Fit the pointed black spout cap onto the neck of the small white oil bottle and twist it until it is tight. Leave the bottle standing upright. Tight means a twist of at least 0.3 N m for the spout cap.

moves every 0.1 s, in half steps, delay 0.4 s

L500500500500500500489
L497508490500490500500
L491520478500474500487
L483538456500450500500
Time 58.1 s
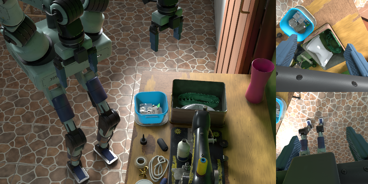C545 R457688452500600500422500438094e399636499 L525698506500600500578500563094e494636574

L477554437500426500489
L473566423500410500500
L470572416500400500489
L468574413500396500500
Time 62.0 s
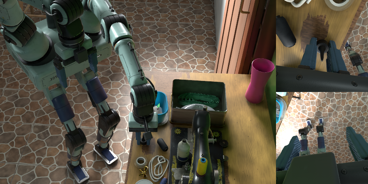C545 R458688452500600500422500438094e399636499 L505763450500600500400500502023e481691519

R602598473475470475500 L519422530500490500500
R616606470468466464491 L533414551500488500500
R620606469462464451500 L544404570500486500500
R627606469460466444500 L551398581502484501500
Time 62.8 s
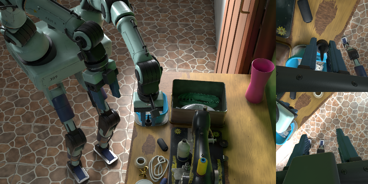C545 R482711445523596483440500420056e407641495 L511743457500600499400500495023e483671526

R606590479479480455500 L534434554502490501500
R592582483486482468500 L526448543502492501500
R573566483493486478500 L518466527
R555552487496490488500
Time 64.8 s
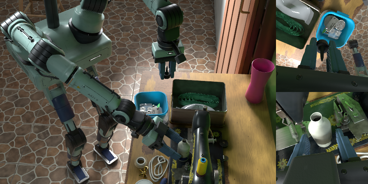C545 R537754432580555474469500405054e430686474 L525713481500600500402500480023e487649545

hold
R500500500500500500472
hold
hold
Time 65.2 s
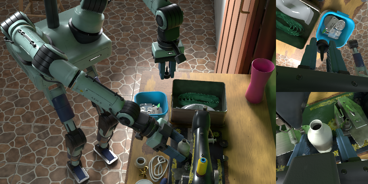C545 R540754431580555474469500405054e431690474 L525713481500600500402500480023e487649545

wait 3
R498500499
R496498501
R492498499
R491496501
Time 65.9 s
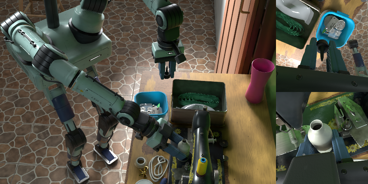C545 R540754431580555474469500405038e431690474 L525713481500600500402500480023e487649545

R489486502
R488472504
R490452503
R495434502
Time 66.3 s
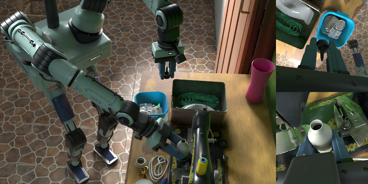C545 R539754431580555474469500405038e431689474 L525713481500600500402500480023e487649545

R497428501
R500434500
R496450505
R494460513
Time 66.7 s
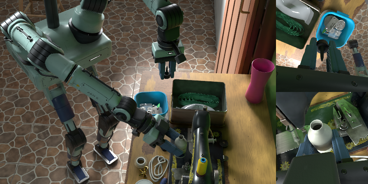C545 R537748432580554474469500405038e429684474 L525713481500600500402500480023e487649545

R486472529500498500500
R478484545
R467494565500496500500
R456494584
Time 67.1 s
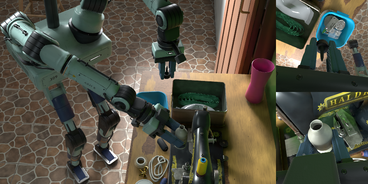C545 R537737432580555474469500405038e427677475 L525713481500600500402500480023e487649545

R447494598 L493494496
R443490605 L480486485
R446492598 L465486471500498500500
R452494585500498500500 L455492457
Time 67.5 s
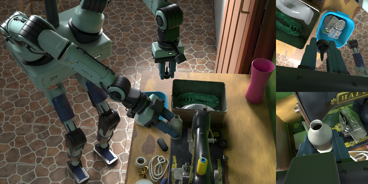C545 R532734441580554475470500404038e425667480 L525713481500600500402500480023e487649545

R462496569 L453502457500496500500
R471498554 L460508461
R483498537 L474508476
L487504489
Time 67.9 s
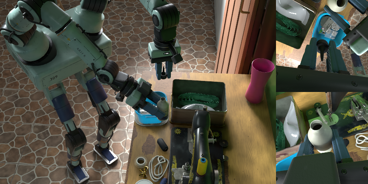C545 R522733460580554475471500404038e425650494 L521711478500600500402500479023e486650544

R498500506
hold
hold
L501502498
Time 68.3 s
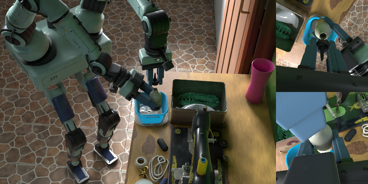C545 R517732469581554476471500404038e424644500 L515712471500600500402500478023e483653539

L504506495
L504510493
L504512493
L502512494
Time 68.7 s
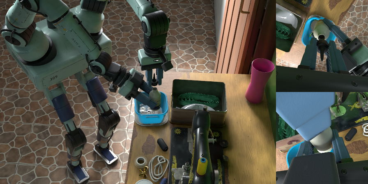C545 R517732469581554476471500404038e423644500 L514713471500600500402500478023e483652539

L501512496
L501512498
L501514498
L500514500
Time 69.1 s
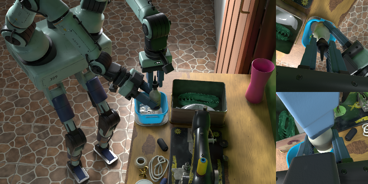C545 R517732469581554476472500404038e423644500 L515714470500600500402500478023e483654538

L500514500
L502514501
L502514501
L500512500
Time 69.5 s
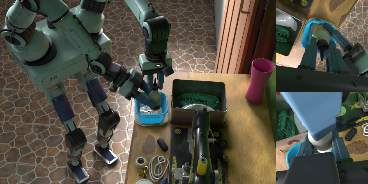C545 R517732469581554476472500404038e423644500 L515717470500600500402500478023e483655537

hold
hold
R500500500 L500500500
hold
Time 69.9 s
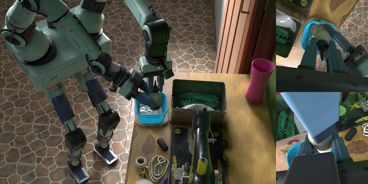C545 R517732469580554476471500404038e423644500 L515719470500600500402500478023e483655537

hold
hold
hold
hold
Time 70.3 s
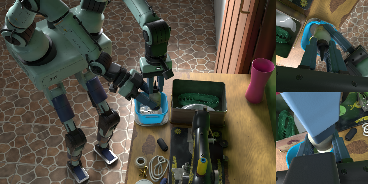C545 R517732469581554476472500404038e424644500 L515719470500600500402500478023e483655537

L500500500500526500500
L500500500500554500500
L500502500500588500500
L500502500498610499500
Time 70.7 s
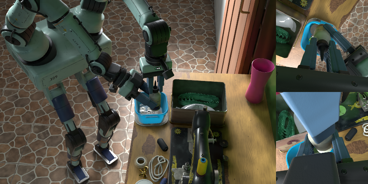C545 R517733469581554476472500404038e424644500 L515719470500600500402500478023e483655537

L500502500500626500500
L500500500500630500500
L498500499500630500500
L498500499500630500500
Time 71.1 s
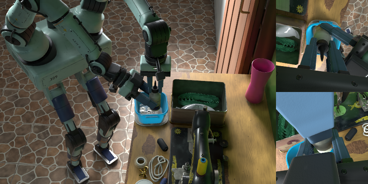C545 R517733469581554476471500404038e424644500 L515719470500600500401500515023e484655537

L498502499500630500500
L499502502500630500500
L499502502500630500500
L499502502500630500500
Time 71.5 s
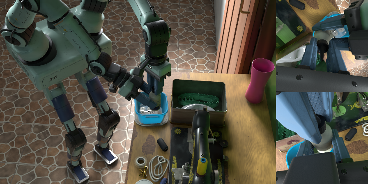C545 R517733469581554476471500404038e424644500 L515719470500600500443500582023e487655539

L499502502500630500500
L500502500500630500500
L500502500500630500500
L500502500500630500500
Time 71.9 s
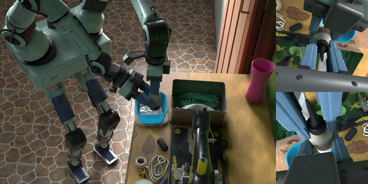C545 R517733469581554476472500404038e424644500 L515720470500600500521500598023e490656540

L499502502500630500500
L499502502500632500500
L499502502500632500500
L500502500500630500500
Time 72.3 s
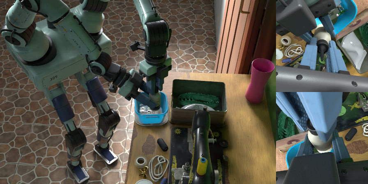C545 R517733469581554476472499404038e424644500 L515720470500600500586500551023e493657541

L500502500500630500500
L500502500500630500500
L500502500500630500500
L500502500500630500500
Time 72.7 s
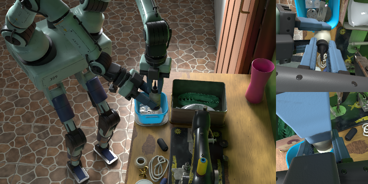C545 R517733469581554476472499404038e424644501 L515720470500600500596500471023e496658542

L502502501500630500500
L502502501500630500500
L502502501498630499500
L500502500498630499500
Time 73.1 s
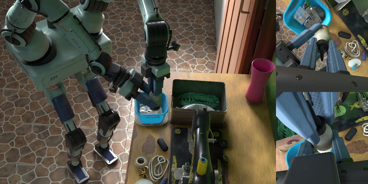C545 R517733469580554476472500404038e424644500 L515720470500600500544500410023e498660543

L500502500500630500500
L500502500501628498500
L500502500500612500500
L500500500500592500500e514512503
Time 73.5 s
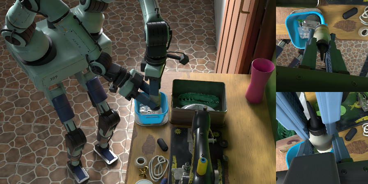C545 R517733469580554476472500404038e424644500 L515720470500600500464500407023e500661543

L500502500500566500500
L498502499500548500500e516520501
L498504499500534500500e529538501
L499500502500522500500e531540502
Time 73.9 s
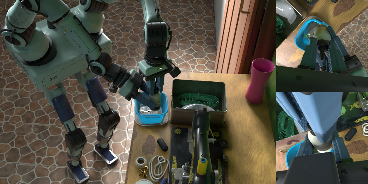C545 R517733469580554475471500404038e424644501 L515720470500600500410500456023e502663543

hold
hold
hold
L498502499500504500514
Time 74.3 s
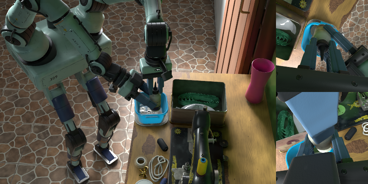C545 R517733469580554475471500404038e424644501 L515721470500600500401500484023e505667544

L498500499500504500511
hold
hold
L500500500
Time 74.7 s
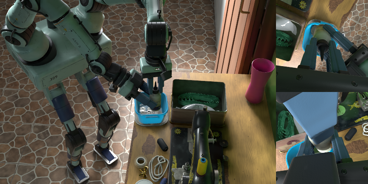C545 R517733469580554475471500404037e424644501 L516720470500600499401500485023e508669544

hold
L500498500
L500472500502490501500
L500440500500480500500
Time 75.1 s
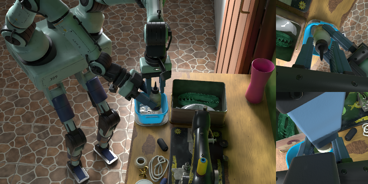C545 R517733469581554476472500404037e424644500 L515720470500600499401500487034e508669544

L498412499500458500500
L500406500500436500500
L500420500500430500500
R501500498 L500440500500438500500
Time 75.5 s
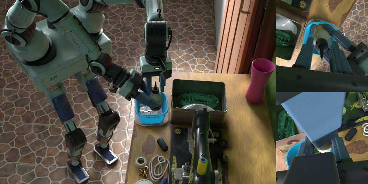C545 R517733469581554476472500404037e424644500 L515718470500600500401500484034e507669544

R508500484 L500468500500460500500
R516500465 L500486500
R529504440
R539510422 L500500500
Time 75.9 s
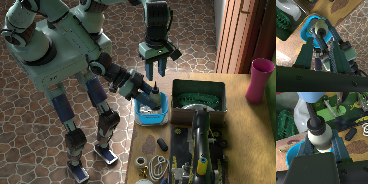C545 R517733469581554476472500404037e424644500 L515702470500600500414500450034e500665540

R546526410
R546542404
R546554404500502500500
R544556409
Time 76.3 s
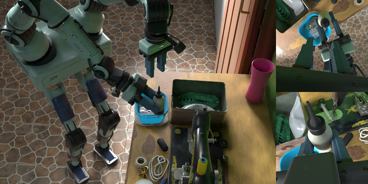C545 R521733462580554476472500404037e424647497 L515699470500600500421500439034e497664538

R542554421500504500500
R535552434
R531548453501504498500
R526544469
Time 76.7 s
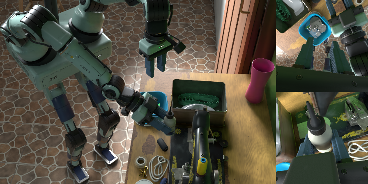C545 R529741445580555476471500404037e427661484 L515699470500600500421500439034e498664539

R520534486
R513524492498502499500
R508512496
R506508500
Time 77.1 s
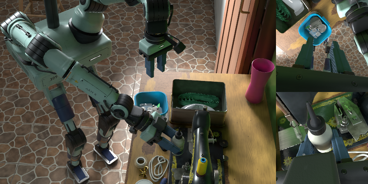C545 R536750433580555474469500405037e428680475 L515699470500600500421500439034e498664539

R503506499
R503502499500500500515
R500502500
hold
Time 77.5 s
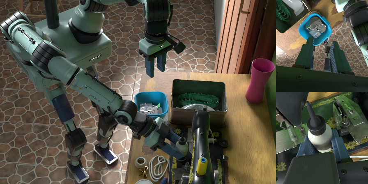C545 R538754432580554473468500405037e431687474 L515699470500600500421500439034e498664539

hold
R500500500
hold
R498500499
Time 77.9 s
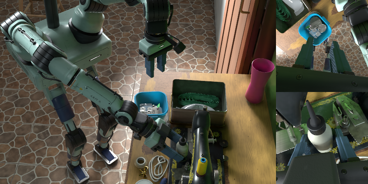C545 R538755431580554473468500405052e431688474 L515699470500600500421500439034e498664539

R483496507
R463490515
R440482522
R425480527
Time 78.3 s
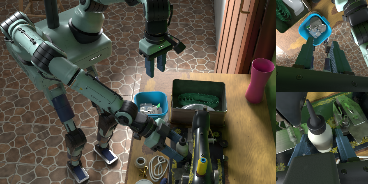C545 R538755432580554473468500405052e431688475 L515699470500600500421500439034e498664539

R422482524
R433486522
R457492515
R480498508
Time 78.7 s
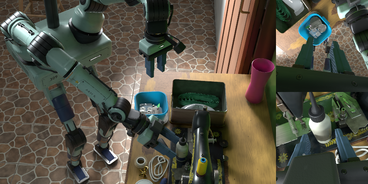C545 R531753434580554473468500405052e430679476 L515699470500600500421500439034e498664539

hold
hold
hold
R500500500
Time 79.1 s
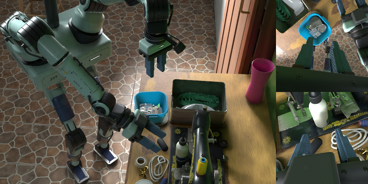C545 R520750438580554473468500405052e424668479 L515699470500600500421500439034e498664539

hold
hold
hold
hold
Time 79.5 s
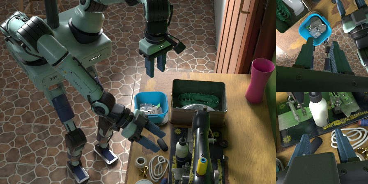C545 R520750438580554473468500405052e424667479 L515699470500600500421500439034e498664539

hold
hold
hold
hold
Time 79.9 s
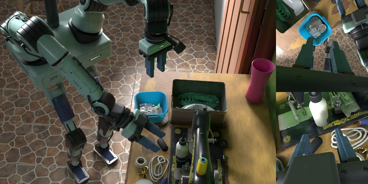C545 R520750438580554473468500405052e424667479 L515699470500600500421500439034e498664539

done
